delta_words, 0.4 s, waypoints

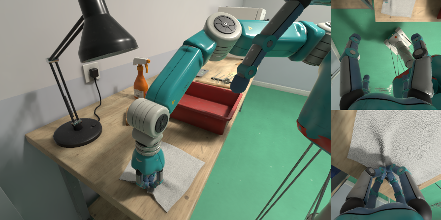R -29 407 302, -1 100 1, 84 1 -54, 4, tips 0 -7 123, 10 0 124, 0 11 123, -8 0 124. L 152 61 185, 0 100 0, -24 0 97, 126, tips 0 73 123, 73 0 123, 0 -73 123, -73 0 123. Camera 422, 2 50 86, 100 -5 0

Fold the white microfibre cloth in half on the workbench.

R right 2 up 3 away 3 tipnear 1 close 4t500532470i457500451m500457452r542500449 L right 0
